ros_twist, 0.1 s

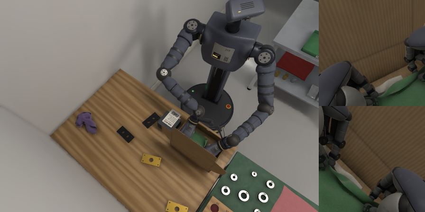R 615 18 40, 23 -9 -97, 97 -1 23, 0, tips 16 39 123, 17 54 124, 6 46 63, -10 43 56, -22 42 51. L 635 126 41, 5 -50 -86, -92 31 -24, 0, tips 11 -41 124, 17 -54 126, 7 -45 64, -10 -43 56, -22 -42 52. Base. Camera 1033 125 1386, -37 -25 -89, -48 87 -5

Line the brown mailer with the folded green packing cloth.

right_twist: {linear: {x: 0.016, y: 0.000, z: -0.015}, angular: {x: -0.02, y: -0.03, z: 0.00}}
right_gripper: {position: 0.000}
right_thumb: {thumb_x: 0.000, thumb_y: 0.000, thumb_z: 0.000}
right_index: {index_x: 0.000, index_y: 0.000, index_z: 0.000}
right_middle: {middle_x: 0.000, middle_y: 0.000, middle_z: 0.000}
right_ring: {ring_x: 0.000, ring_y: 0.000, ring_z: 0.000}
right_little: {little_x: 0.000, little_y: 0.000, little_z: 0.000}
left_twist: {linear: {x: 0.017, y: -0.002, z: -0.015}, angular: {x: 0.02, y: -0.05, z: -0.01}}
left_gripper: {position: 0.000}
left_thumb: {thumb_x: 0.000, thumb_y: 0.000, thumb_z: 0.000}
left_index: {index_x: 0.000, index_y: 0.000, index_z: 0.000}
left_middle: {middle_x: 0.000, middle_y: 0.000, middle_z: 0.000}
left_ring: {ring_x: 0.000, ring_y: 0.000, ring_z: 0.000}
left_little: {little_x: 0.000, little_y: 0.000, little_z: 0.000}
cmd_vel: {linear: {x: 0.000, y: 0.000}, angular: {z: 0.00}}
